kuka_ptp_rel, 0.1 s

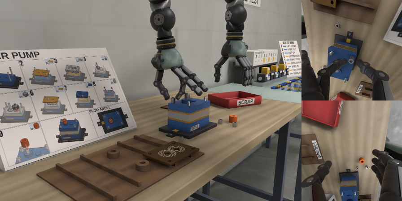R joints 91 48 -118 119 -66 -12 -21, 414 -236 142, 0 0 -100, -100 1 0, 103, tips 0 -61 145, 23 59 147, 0 59 147, -23 59 147. L joints 81 20 -106 91 -68 -1 -11, 480 53 119, -10 -9 -99, 98 15 -11, 21, tips 0 20 145, 23 -103 129, 0 -19 146, -23 -103 129. Torso joints 925. Base. Camera -32 737 287, 65 -73 -21, -75 -66 -1

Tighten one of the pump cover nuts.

R: PTP_REL {A1 0.16, A2 0.04, A3 0.06, A4 0.11, A5 -0.14, A6 0.13, A7 0.09}
R: GRIP(103.5)
L: PTP_REL {A1 -0.88, A2 0.43, A3 1.77, A4 -0.26, A5 -1.40, A6 -0.14, A7 11.71}
L: GRIP(21.8)
SET_torso({t1 -1.4})
